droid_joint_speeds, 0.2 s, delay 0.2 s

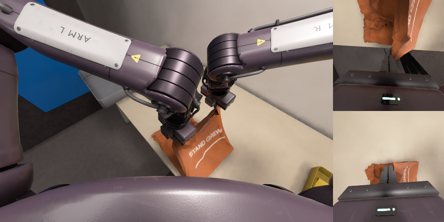R joints 136 30 -129 124 -75 10 42, 436 -210 252, 24 -29 -93, -76 -65 0, 2. L joints 120 10 -97 123 -71 24 156, 288 -31 254, 0 -1 -100, -77 -64 1, 2. Torso joints 752. Base. Head 0 55. Camera 121 -4 655, 57 0 -82, 0 -100 0

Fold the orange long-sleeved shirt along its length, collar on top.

[-0.08, -0.15, 0.02, -0.16, 0.01, 0.04, -0.02, 1.00, -0.03, 0.13, -0.07, 0.01, 0.02, -0.02, -0.13, 0.99, 0.000, -0.003, -0.004, -0.01, 0.00, 0.00]
